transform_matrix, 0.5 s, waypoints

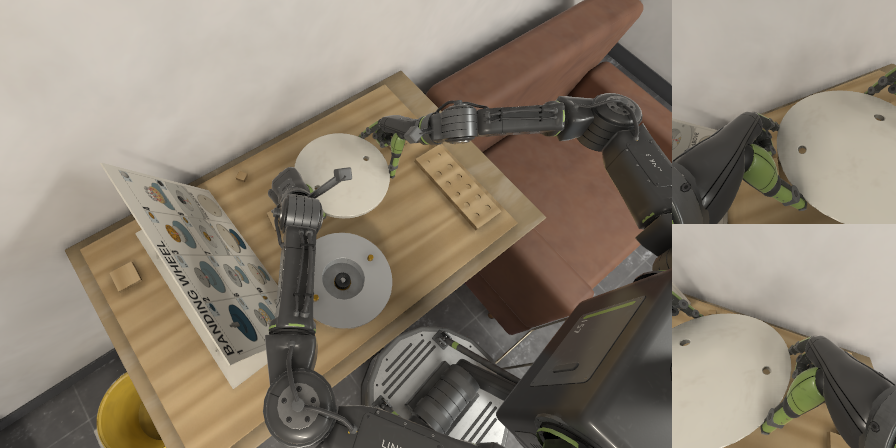R 609 -130 117, 8 37 -93, 98 -19 0, 74, tips 13 -14 122, 15 107 123, 6 43 75, -10 40 66, -21 39 60. L 640 63 118, -4 -38 -92, -99 13 0, 74, tips 13 14 122, 15 -107 123, 6 -43 74, -10 -40 67, -21 -39 60. Base. Camera 334 353 904, 24 -33 -91, -69 -72 8
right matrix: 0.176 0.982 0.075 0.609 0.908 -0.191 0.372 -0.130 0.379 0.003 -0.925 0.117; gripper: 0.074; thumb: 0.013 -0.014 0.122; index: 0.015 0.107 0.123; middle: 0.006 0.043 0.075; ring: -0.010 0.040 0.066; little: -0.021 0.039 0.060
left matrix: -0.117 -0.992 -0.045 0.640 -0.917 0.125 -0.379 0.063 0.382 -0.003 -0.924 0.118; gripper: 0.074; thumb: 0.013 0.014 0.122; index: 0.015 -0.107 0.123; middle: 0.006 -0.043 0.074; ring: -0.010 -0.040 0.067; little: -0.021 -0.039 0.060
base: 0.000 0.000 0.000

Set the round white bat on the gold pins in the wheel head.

right matrix: 0.167 0.983 0.076 0.551 0.905 -0.184 0.383 -0.046 0.391 0.004 -0.920 0.177; gripper: 0.059; thumb: 0.029 -0.003 0.125; index: 0.019 0.096 0.127; middle: 0.006 0.043 0.074; little: -0.021 0.040 0.058
left matrix: -0.126 -0.990 -0.057 0.575 -0.910 0.138 -0.390 0.126 0.394 0.003 -0.919 0.178; gripper: 0.060; thumb: 0.018 0.008 0.123; index: 0.020 -0.100 0.126
